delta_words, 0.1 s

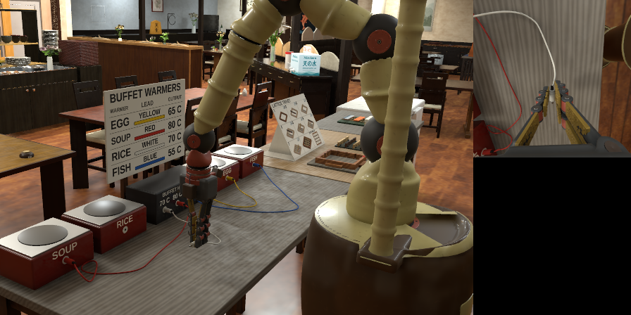R -83 585 1208, 0 100 0, 84 0 -55, 12. Base. Camera 674, 1 28 96, 100 -4 0

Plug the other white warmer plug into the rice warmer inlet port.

R left 14 down 1 away 7 cw 10 close 12 B500500500
